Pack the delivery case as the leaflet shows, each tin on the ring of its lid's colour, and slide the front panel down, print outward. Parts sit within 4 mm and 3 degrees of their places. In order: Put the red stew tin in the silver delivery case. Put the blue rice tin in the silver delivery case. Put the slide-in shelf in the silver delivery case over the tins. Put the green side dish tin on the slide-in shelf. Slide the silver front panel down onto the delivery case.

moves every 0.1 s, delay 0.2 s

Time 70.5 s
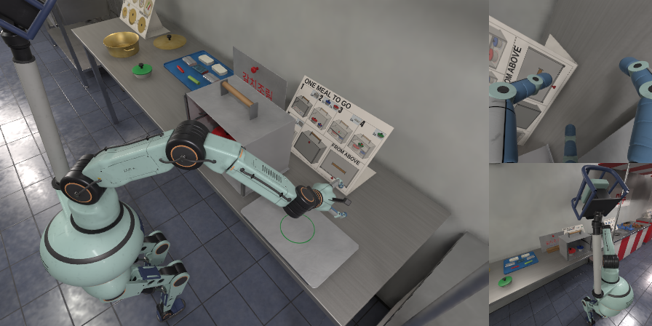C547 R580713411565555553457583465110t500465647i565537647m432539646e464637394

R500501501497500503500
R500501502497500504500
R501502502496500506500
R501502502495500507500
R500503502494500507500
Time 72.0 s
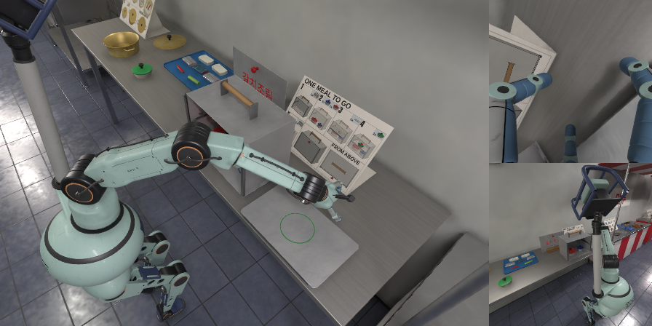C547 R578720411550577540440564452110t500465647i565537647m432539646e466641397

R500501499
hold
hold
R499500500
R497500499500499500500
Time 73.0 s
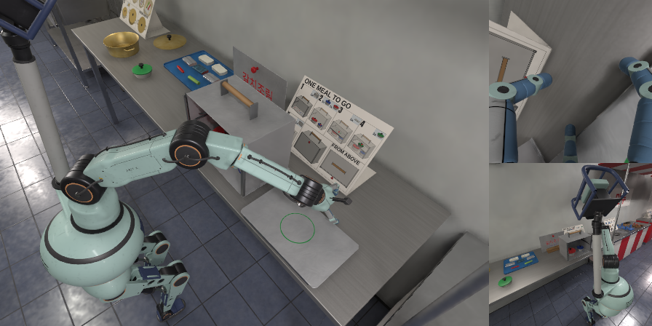C547 R575721410550577541440564452109t500465647i565537647m432538647e465639397

R496500496m500503500
R496500496m501504501
R496501496i499501500m501504500
R496501496m502504500
R496501497i499502500
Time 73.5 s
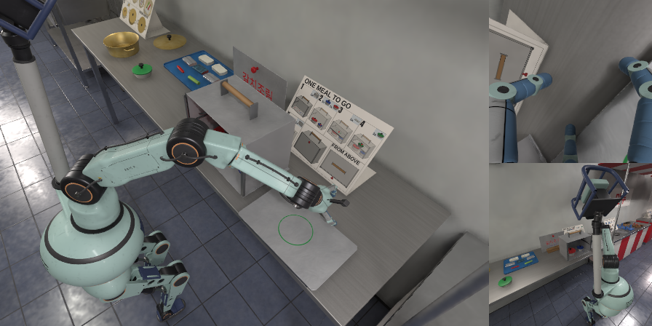C547 R573721408550577541440564452110t500465647i565537647m432540647e464637396

R496500496m501501499
R495500496i500503500m498501498
R495500496i500503499m496500497
R495501496i501503499m495498497
R495501496m496497499
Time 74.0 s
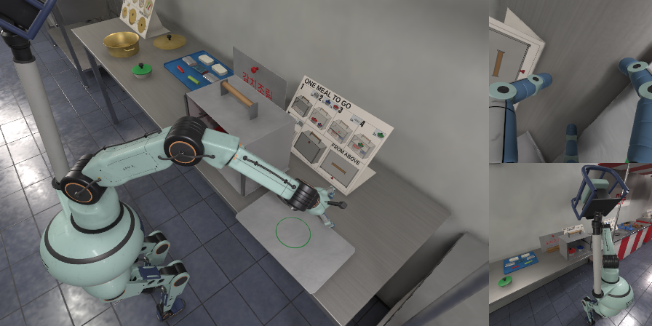C547 R571721406550577541440564452110t500465647i564538647m432540646e463635395

R496501496
R496501496i501500500m503501502
Rm506503503
R499500499m509505504
Rm510506503
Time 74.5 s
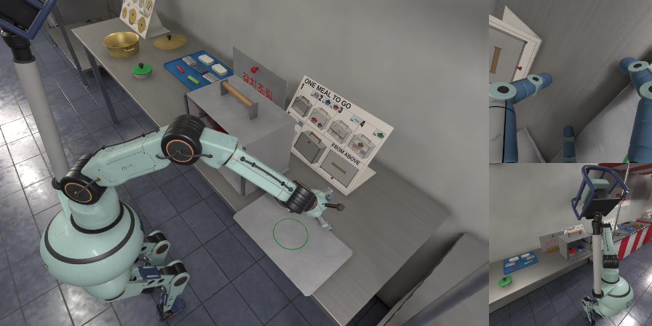C547 R569721404550577541440564452109t500465647i565537647m432538647e462633395

Ri499500501m508507502
Rm502506499
Ri499500500m495503496
Rm493498497
Rm490494497
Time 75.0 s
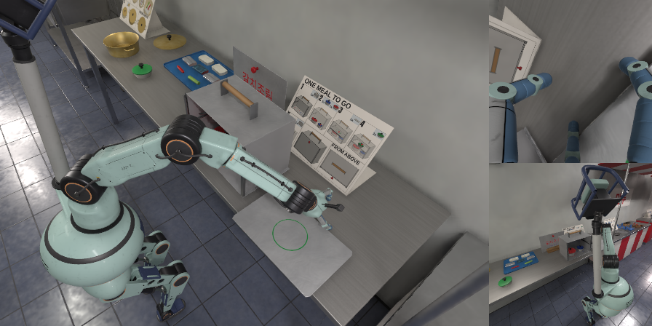C547 R569721404549577541440564452106t500465647i565537647m439542649e462633395

Rm489494496
R501500501m495498498
R502500501m501502500
R503499502m504504502
R504499503
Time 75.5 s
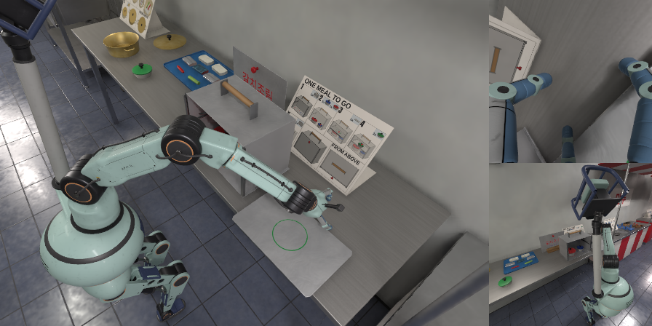C547 R569721404549577541440564452110t500465647i564537647m429537645e462634395

R505497504
R505495503
R504494502m501500500
R502493502
R501492502
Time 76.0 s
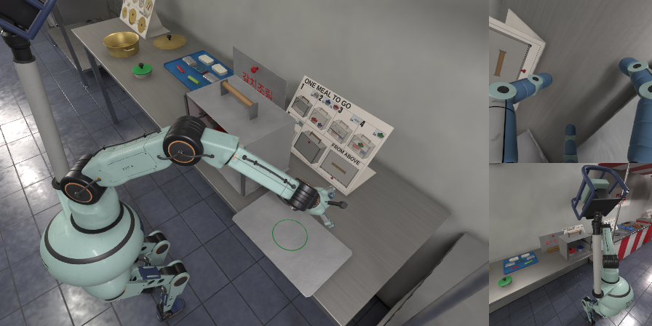C547 R571719406549577541440564452110t500465647i564537647m432539647e463635395

R501492501
R500494500
R500496500
hold
hold
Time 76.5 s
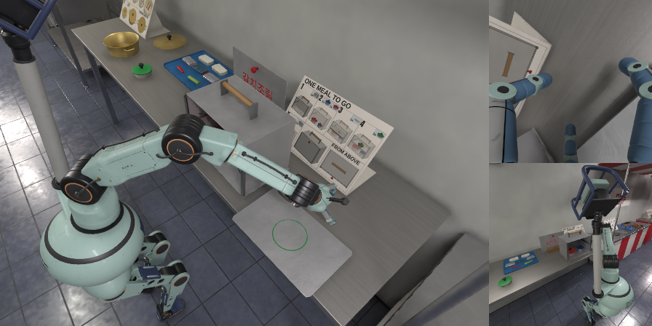C547 R571716406550577541440564452109t500465647i564537647m432539647e462633396

R499496499501500498500
R498493498503500496500
R496490496505500494500
R494489495506500493500
R492486494507500492500
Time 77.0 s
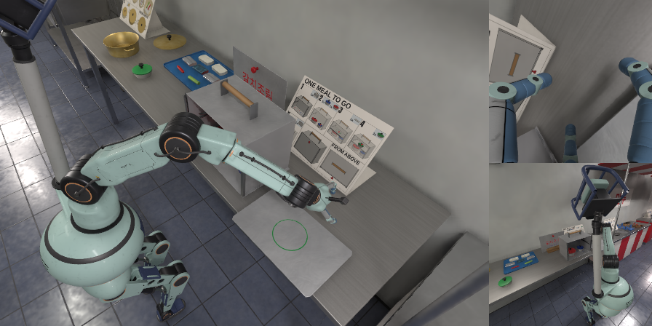C547 R571713406553572544444569454109t500465647i564537647m432539647e460631395

R490485493508500490500
R490484492509500489500
R491485491509500489500
R492487492509500489500
R491489492509500489500
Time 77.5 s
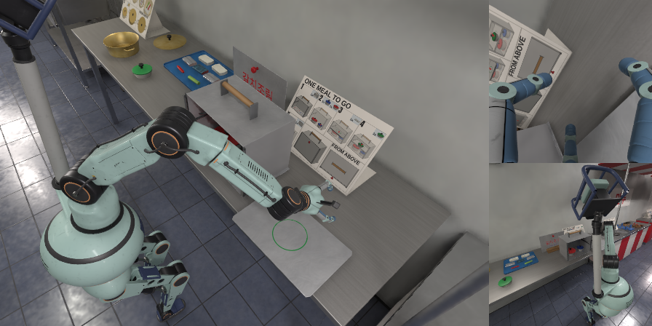C547 R566704402566554553458584466109t500465647i564537647m432539647e455624391

R490489491509500489500
R490489490510499489500
R489489489510499489500
R489490490509500489500
R489491490509500489500
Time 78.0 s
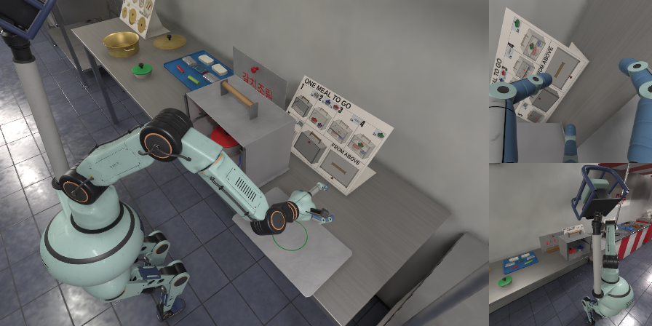C547 R561697397574530560477596481109t500465647i564537647m432539647e454623386

R490491491509500489500
R490492490509499489500
R490493491509499489500
R492494493508500491500
R493494494507500492500
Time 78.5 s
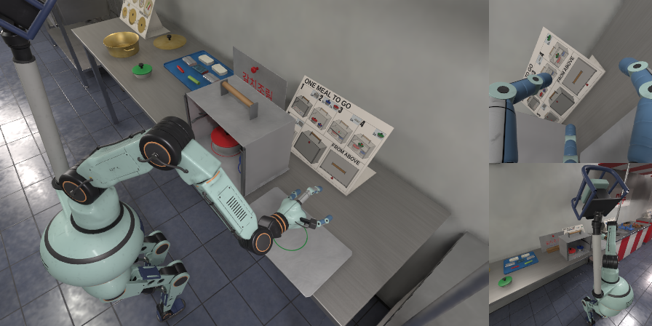C547 R555692391578502563499600499109t500465647i564537647m432539647e455626382

R495495495505500494500
R497497496504500496500
R498498498
hold
hold
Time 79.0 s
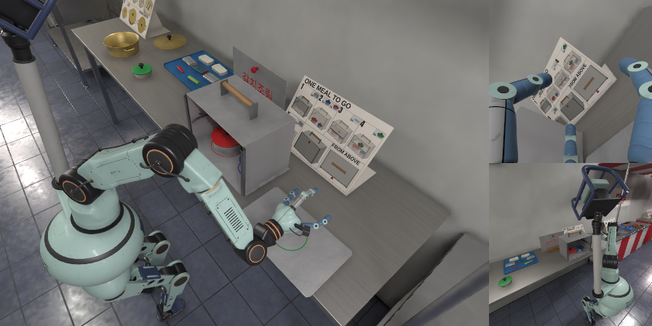C547 R553689389578491562506600506109t500465647i564537647m432539647e456628379

R500500501500500499500
hold
hold
B499500500
B492500500
B481500500
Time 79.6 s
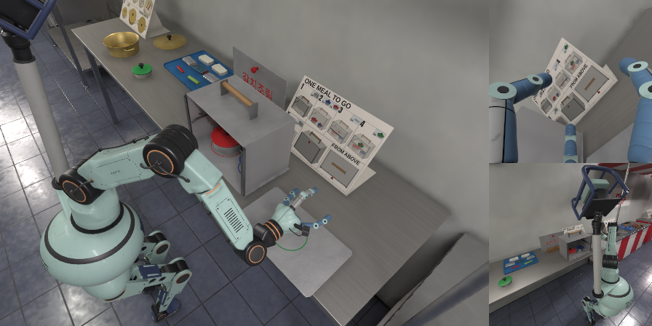C547 R553689389578491562507600506109t500465647i564537647m432539647e456628379

B467500500
B455500500
B446500500
B440500500
B438500500
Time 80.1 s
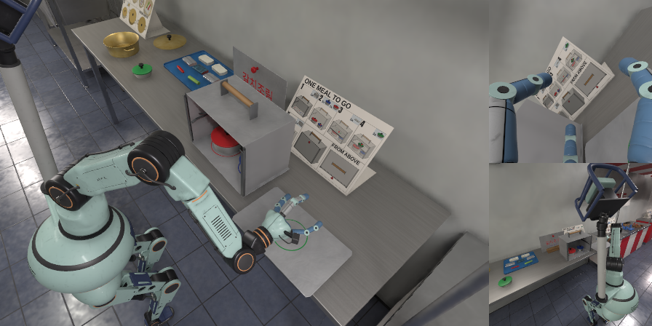C547 R540689380578491562507600506109t500465647i564537647m432539647e441628368

B438500500
B443500500
B450500500
B458500500
B471500500
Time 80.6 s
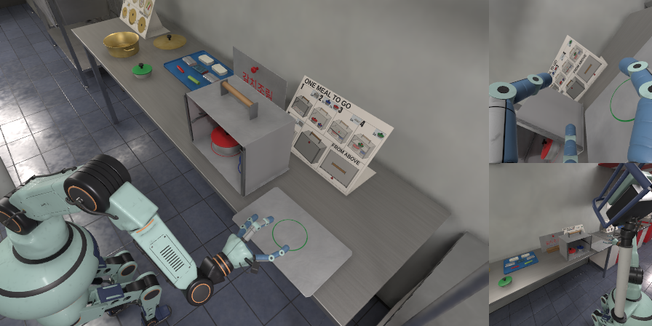C547 R513689361578491562508600506109t500465647i564537647m432539647e415628349

R502501501 B484500500
hold
hold
hold
hold
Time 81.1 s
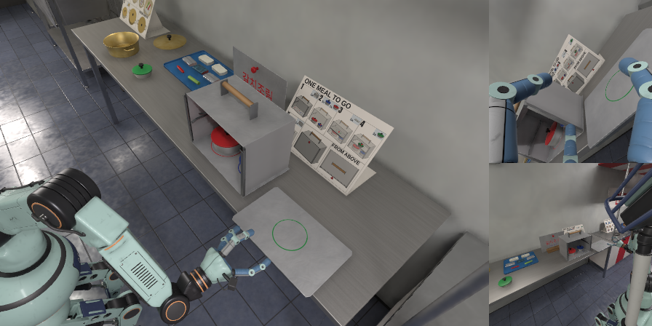C547 R505689354578491562507600506109t500465647i564537647m432539647e408628344

hold
hold
hold
hold
R500503500
R500509500e500508500
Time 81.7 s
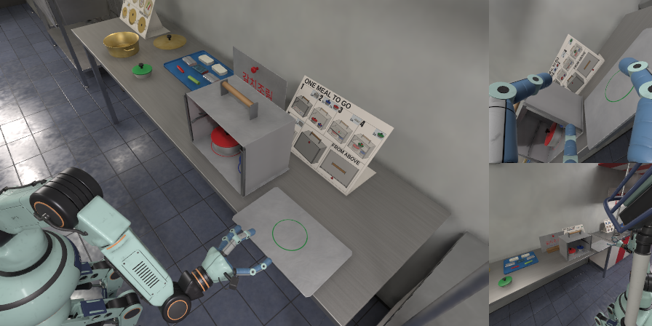C547 R505689354578491562507600506109t500465647i564537647m432539647e409628345

R500515500e499515501
R499519499e499520501
R500523500e501523501
R501527500e503525500
R501525501e502523501
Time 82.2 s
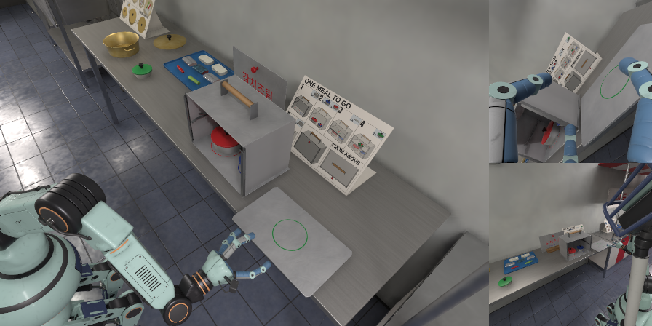C547 R505696354578491562507600506109t500465647i564537647m432539647e409637345

R500521500e501521501
R499521500e501520502
R500521500e501520502
R501522501e502521502
R501520500e501519502
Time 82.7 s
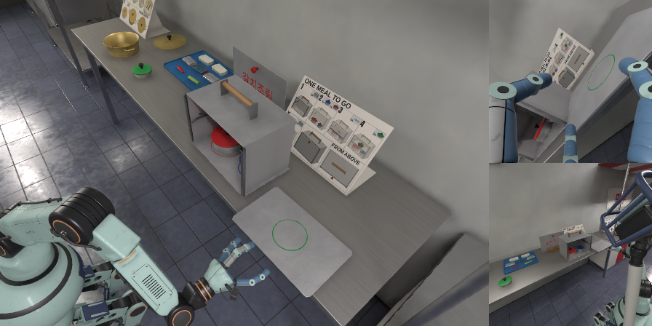C547 R505709354578491562507600506109t500465647i564537647m432539647e410649345

R500517500e501518503
R500520500e501519503
R500520500e502520503
R500520500e502520503
R500518500e501519504
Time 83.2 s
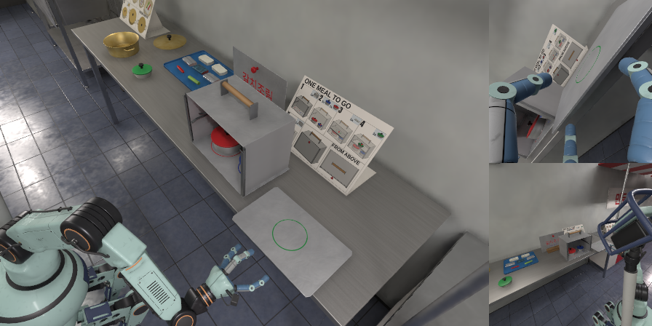C547 R505722354578491562507600506109t500465647i564537647m432539647e411660347

R500519500e502520504
R500518500e501519504
R500514500e500516504
R499507499e499509502
hold
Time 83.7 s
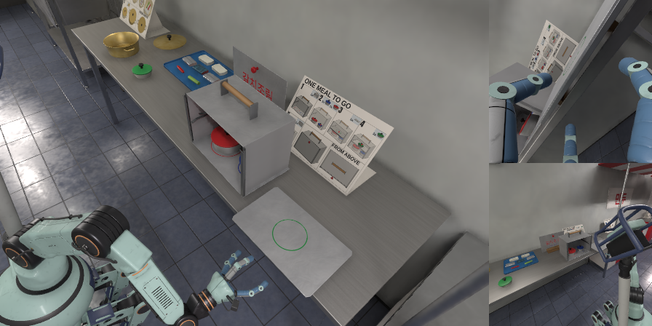C547 R505731355578491562507600506109t500465647i564537647m432539647e412670349

hold
hold
hold
hold
Ri493496501m504497501
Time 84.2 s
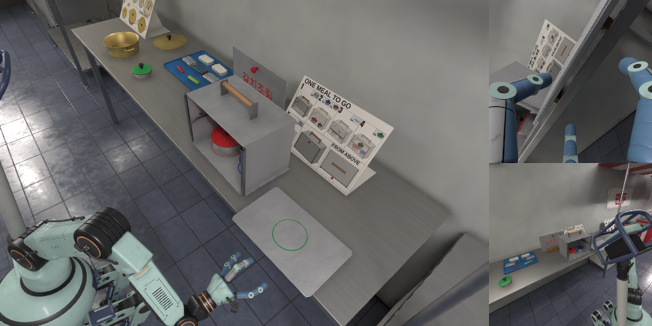C547 R505731354578491562507600506109t500465647i564537647m432539647e411671349

Ri486492503m514492504
Ri486492503m514492504
Ri486492502m514492503
Ri487492501m512493502
Ri490494500m509495501
Ri493496499m507496500
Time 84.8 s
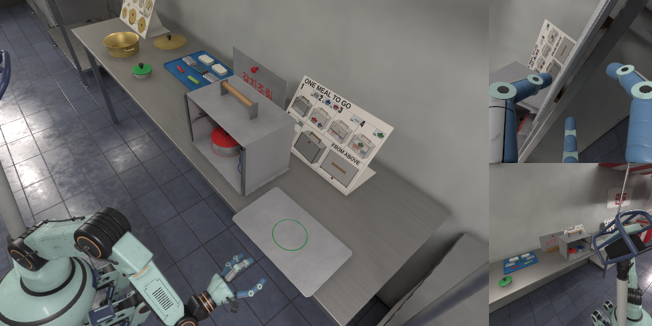C547 R505732354578491562507600506082t500465647i546527650m449529651e411671349

Ri495497498m505497499
Ri496497498m504498499
Ri496497498m504498499
Ri497498499m504498499
Ri498499499m504498498
hold
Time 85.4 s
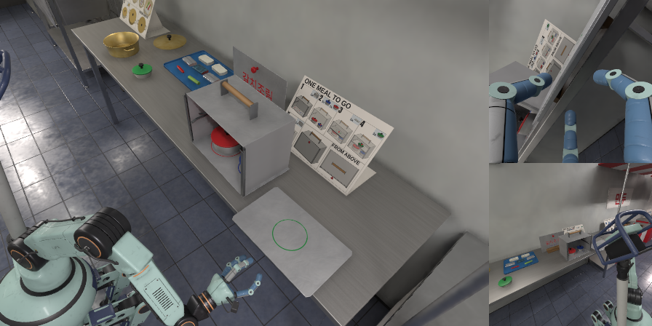C547 R505732354578491562507600506065t500464647i535520647m461523650e411671349

R501500500501500499500m503498499
R502500501502500497500m503498498
R503501501503500496500m503498498
R504502501505500495500
R505502501506499493500m501499499
R506502502507499491500
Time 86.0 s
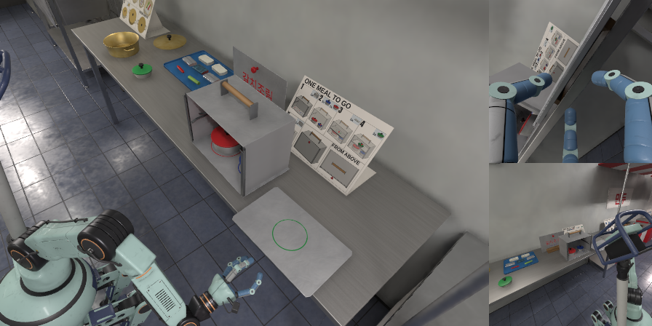C547 R506732355577484562513599510061t500465647i535520647m465520647e414675348

R507502503508500491500
R508502504508500491500
R508502503508500491500
R507502503507500492500
R506501503506500493500
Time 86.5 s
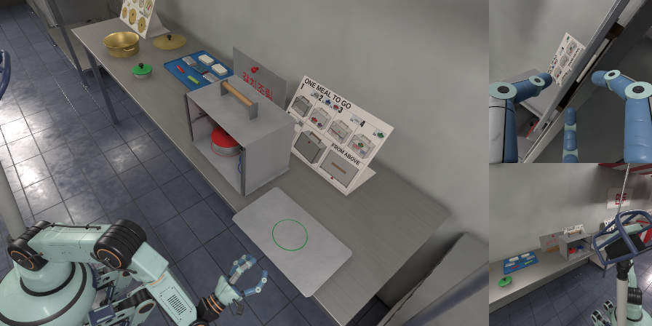C547 R510732356571461559530592525060t500465647i535520647m466519646e420687348

R504501503505499494500
R503501502505500495500
R503501501503500496500
hold
hold
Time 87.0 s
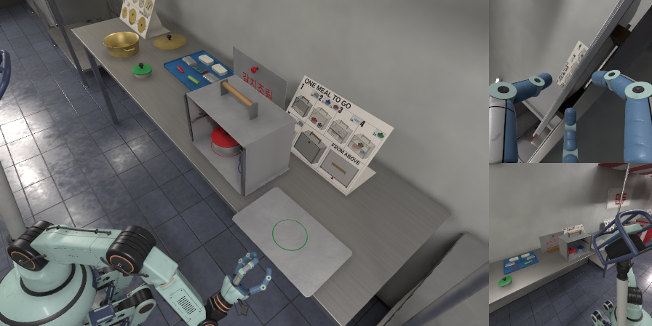C547 R512732357567451556538587532060t500465647i535520647m466519646e424695349

hold
R500500500501500500500i493496501m506497501
hold
Ri493496500m506497501
Ri493496499m507496500
Rm506496499
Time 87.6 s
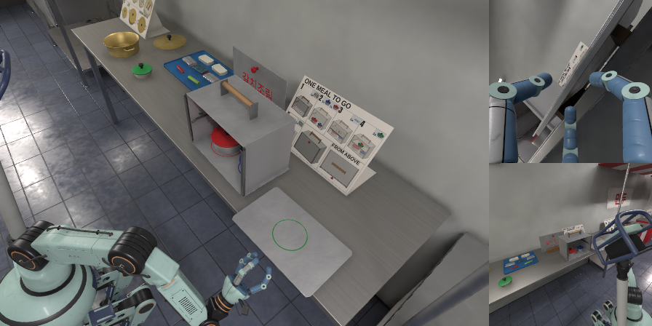C547 R512732357566450556538587533053t500465647i529517648m470517647e424695349

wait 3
Ri499500500
hold
hold
R501500500
R502500501
R503500503
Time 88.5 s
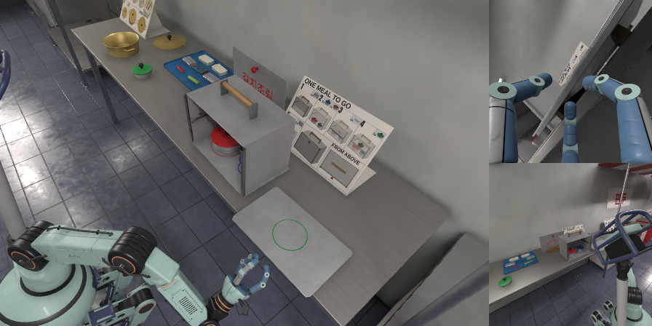C547 R512732357566450556538587533043t500465647i523513647m477513646e424695349

R504500504
R504500504
R505499503499501500500
R505499503
R504499504500500500500
